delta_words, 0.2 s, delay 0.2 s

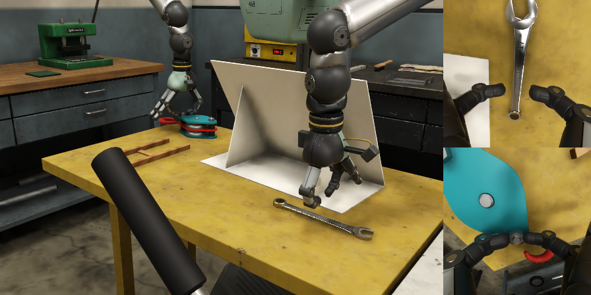R -123 348 1354, 0 100 0, -91 0 -41, 15, tips 0 -18 129, 23 99 133, 0 15 131, -23 98 133. L 195 359 749, 6 100 7, -67 9 -74, 28, tips 0 24 129, 23 -100 131, 0 -22 131, -23 -103 129. Base. Camera 1263, 0 32 95, 100 0 0

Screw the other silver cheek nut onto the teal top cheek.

R right 0 close 15t500503498i500496503m500492496r500497503 L right 0 open 1t500500500i500497497m500500500r500500500 B500500500
